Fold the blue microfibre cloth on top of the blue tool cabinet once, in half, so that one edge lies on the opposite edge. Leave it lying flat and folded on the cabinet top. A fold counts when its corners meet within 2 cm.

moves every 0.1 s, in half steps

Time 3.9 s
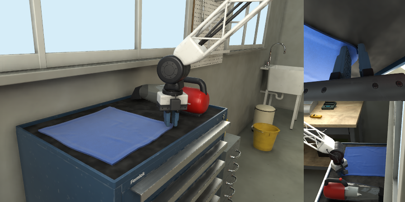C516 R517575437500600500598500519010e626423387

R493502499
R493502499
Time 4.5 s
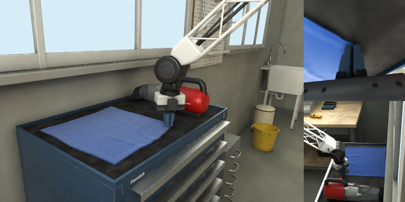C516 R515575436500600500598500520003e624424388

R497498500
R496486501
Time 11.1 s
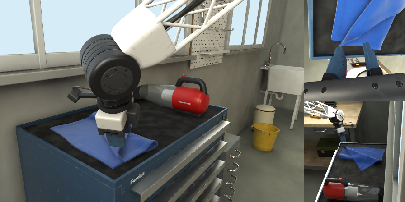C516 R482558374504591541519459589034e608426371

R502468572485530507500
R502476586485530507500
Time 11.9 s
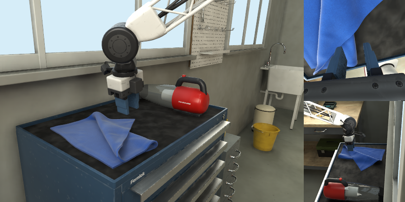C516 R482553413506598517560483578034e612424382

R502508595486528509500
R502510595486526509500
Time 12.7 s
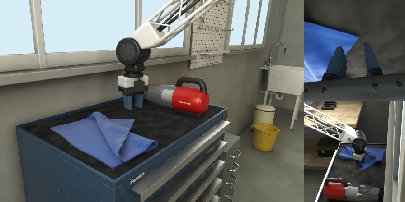C516 R483563446500600500581500558034e604427395

R500504508500502500500
hold
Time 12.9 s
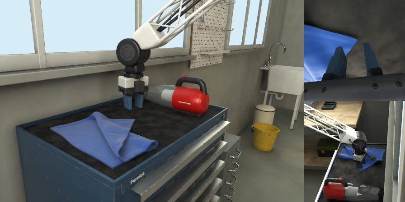C516 R483563447500600500582500558034e604427396

hold
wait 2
R499516499
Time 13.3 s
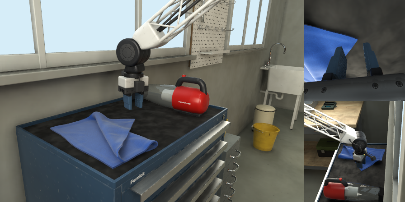C516 R483563447500600500582500558034e604427396

R499532499
R500544497
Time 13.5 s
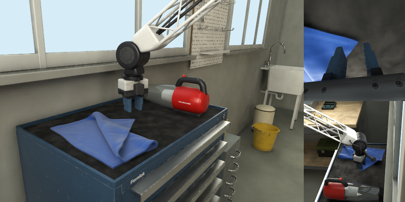C516 R483567447500600500582500558034e602428397

R499548499
R499542499
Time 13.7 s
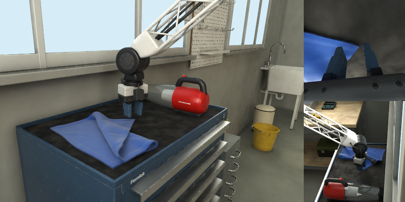C516 R483572446500600500582500558034e599429398

R499526499500500500486
R497510497
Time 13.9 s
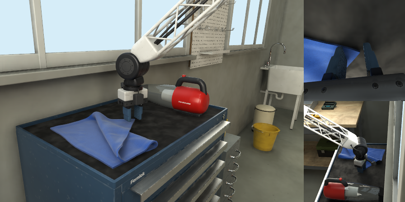C516 R483575446500600500582500558034e598430398

R496504496500500500475
R496504496
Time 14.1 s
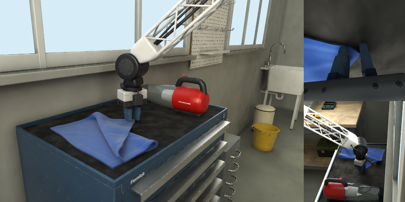C516 R482575446500600500582500558015e597430398

R494502497500500500492
R493504496
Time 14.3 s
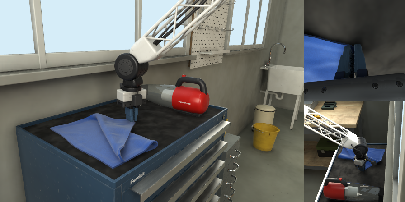C516 R482575445500600500582500558006e597430398

R493504496500500500495
R494502494
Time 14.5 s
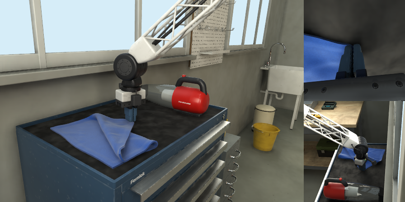C516 R481575445500600500582500558003e596430398

R494504494
hold
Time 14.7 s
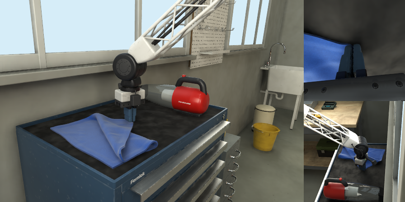C516 R480575444500600500582500558003e596430398

R496502499
hold
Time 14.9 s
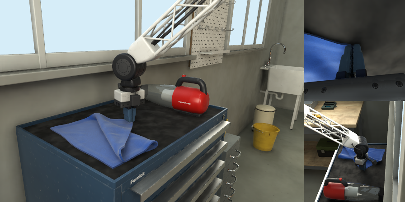C516 R480575444500600500582500558003e596430398

R497500497
R493490496
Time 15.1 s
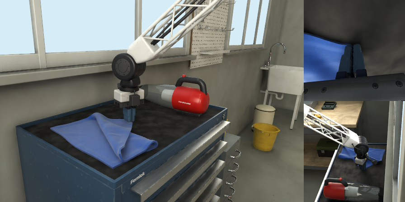C516 R480575444500600500582500558003e596430398

R486476494
R480462492
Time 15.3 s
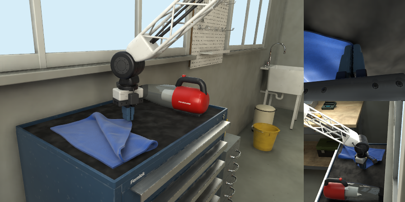C516 R478573443500600500582500558003e596430397

R476454490
R476456490
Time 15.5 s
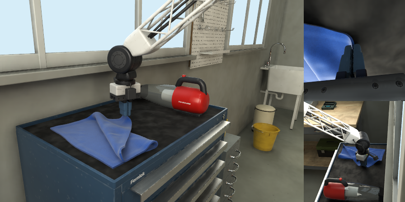C516 R476568442500600500582500558003e597429396

R479462493
R487476496
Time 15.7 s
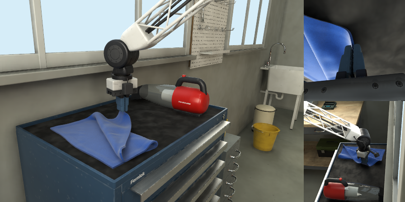C516 R473563441500600500582500558003e597429396

hold
hold
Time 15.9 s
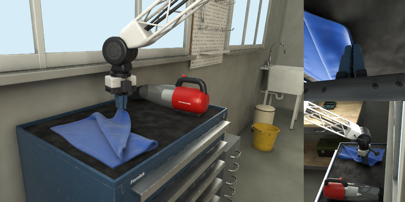C516 R473562441500600500582500558003e597429396

hold
R483476489508502500500
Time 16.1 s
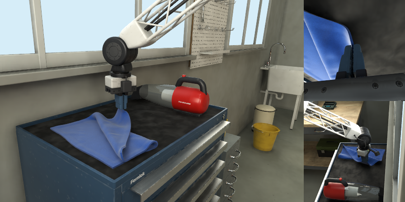C516 R473562441500600501582500558003e597429396

R464452476517506500500
R447442468523508500500
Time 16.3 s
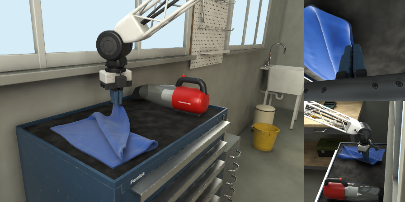C516 R468556438500600508583495555003e598428394

R439448465527510501500
R430464463531510502500
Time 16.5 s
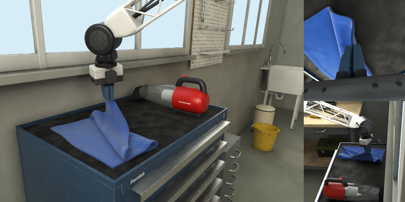C516 R461550434500598519585490551003e596428391

R426480461531512502500
R423498461531512502500
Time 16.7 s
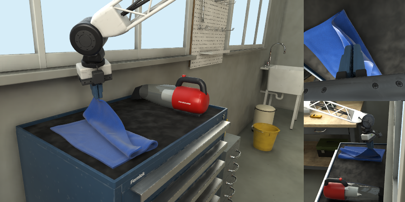C516 R453549430501595530588485546003e591430389

R422508463533510504500
R419518466530510504500
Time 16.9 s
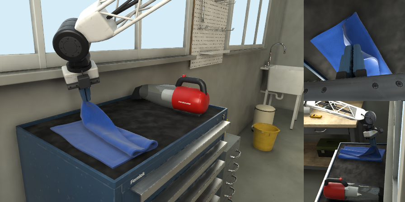C516 R444550426501591541589481540003e584433387

R418526470525508503500
R423544475520506503500
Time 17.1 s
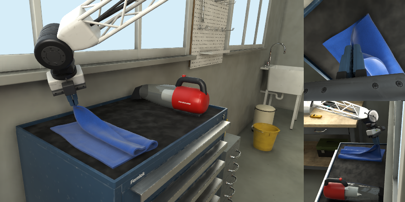C516 R435554423502588548591478536003e575437385

R432556481514504503500
R450554491509502503500
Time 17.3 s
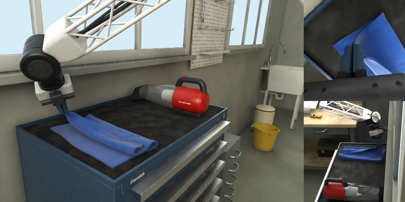C516 R428560421501585552591478534003e566442384

R467542496
R484522499501500501500
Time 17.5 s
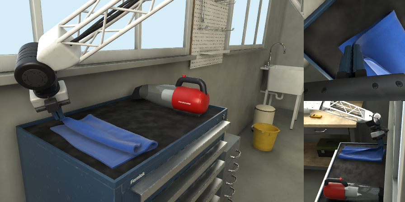C516 R425564421501585553592478534003e562444384

R494508500
hold
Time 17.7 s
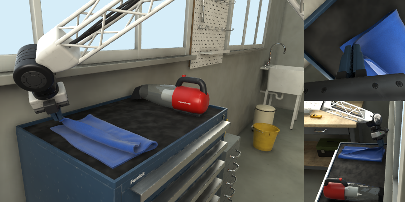C516 R425564421501585553592478534003e561445384

R500500500
hold
R499504501
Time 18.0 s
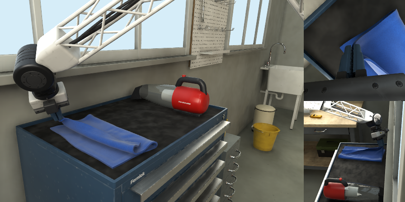C516 R425564421501585553592478534003e561445384

R490522504
R485536507500500500522
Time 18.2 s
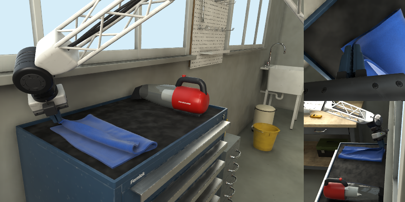C516 R424567421501585553592478534003e559446384

R489524506
R496504501
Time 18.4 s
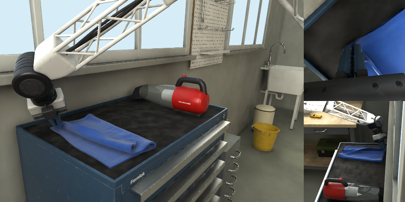C516 R423569422501585553592478534012e557448384

hold
R500498500
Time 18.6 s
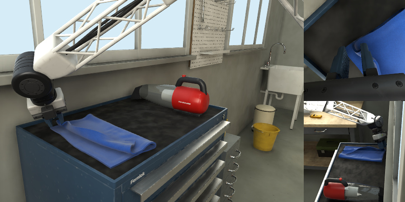C516 R423569422501585553592478534025e557448384

hold
hold
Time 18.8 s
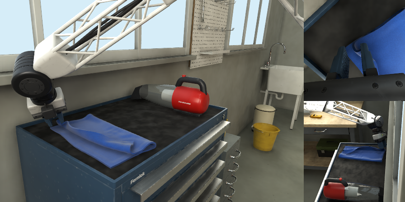C516 R423568422501585553592478534025e557448384

hold
hold
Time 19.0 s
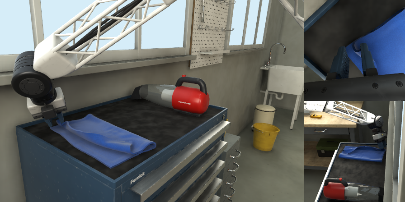C516 R423568422501585553592478534025e557448384

hold
hold
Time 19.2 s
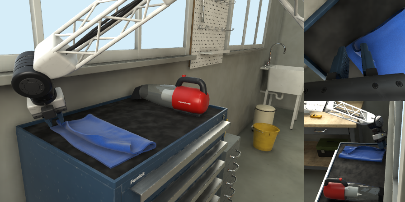C516 R423568422501585553592478534025e557448384

hold
hold
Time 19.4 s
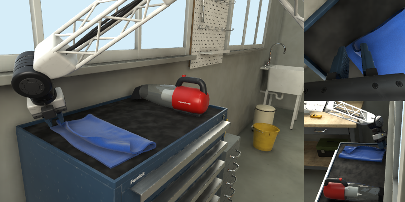C516 R423568422501585553592478534025e557448384

hold
hold
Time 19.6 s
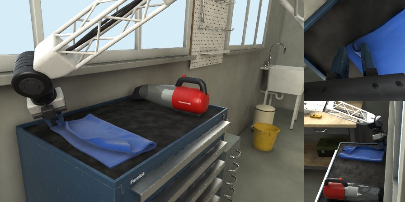C516 R423568422501585553592478534025e557448384

hold
hold
hold
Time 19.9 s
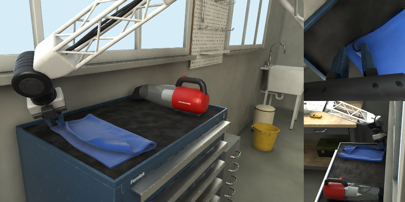C516 R423568422501585553592478534025e557448384

R501478484500500500512
R507454470500500500511
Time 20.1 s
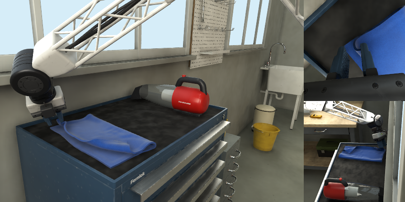C516 R423565420501585553592478534025e558447384

R529436462496494499500
R555436461490486496504
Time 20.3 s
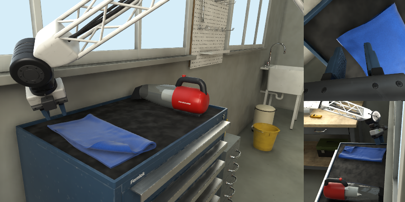C516 R427558416500586551590478537034e563444382

R570446460484478493500
R575468461482472490500
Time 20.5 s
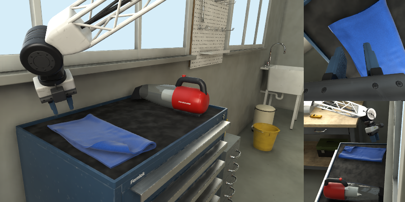C516 R435553411498589546586478546034e573438381

R575484467480470492500
R573496474479470490500
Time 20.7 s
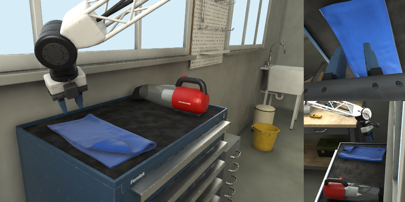C516 R443552408495592539579480557034e581434381

R569502481479470490500
R566502484479470490500
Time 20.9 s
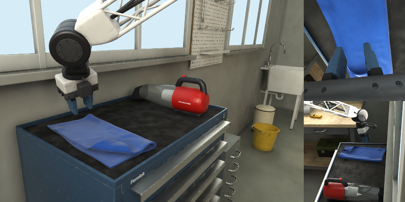C516 R450552406495595531572482567034e588431381

R566502487479470490500
R566504487479470490500
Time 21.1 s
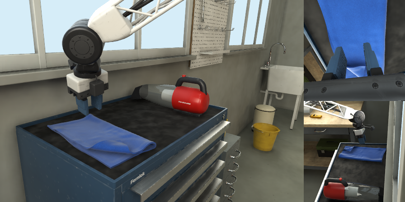C516 R457552405495597523563485576034e595429381

R571504482479470490500
R573506477480470492500
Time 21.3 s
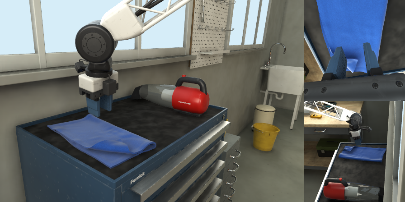C516 R465553402496599515553489584034e601427381

R579520471480470492500
R580534467480470492500
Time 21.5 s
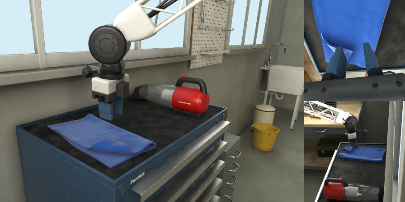C516 R474556399497600508543494590034e607425381

R568538471482476493500
R549530478489484494500
